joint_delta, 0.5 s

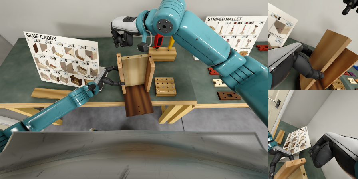R joints 60 20 -57 107 51 -61 20, 462 64 1154, 12 32 -94, 56 76 33, 0, tips 21 44 80, 18 47 124, 6 44 75. L joints 12 39 -47 101 -7 -5 119, 439 70 970, 18 -93 -32, -98 -19 0, 73, tips 16 -4 125, 21 -91 126, 5 -92 126. Torso joints 436. Base. Head 0 62. Camera 96 0 1473, 47 0 -88, 0 -100 0

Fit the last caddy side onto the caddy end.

Rt500501500i500500500m500500500 L498494501494498502497485t503450488i499534496m500519498 B500500500
